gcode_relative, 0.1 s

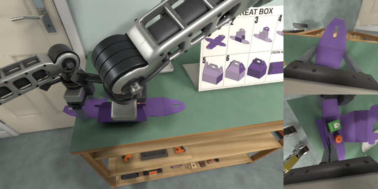R 354 -15 122, 39 0 -92, 91 -14 39, 2. L 461 128 12, 0 0 -100, 99 -15 0, 89. Base. Head -10 48. Camera 117 -14 425, 66 -12 -74, -18 -98 0

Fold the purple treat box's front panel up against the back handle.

T1 G91 G1 X7.0 Y-1.4 Z1.7 A0.3 B-2.5 C0.3 S0.0
T2 G91 G1 X0.0 Y0.0 Z0.0 A0.0 B0.0 C0.0 S80.0
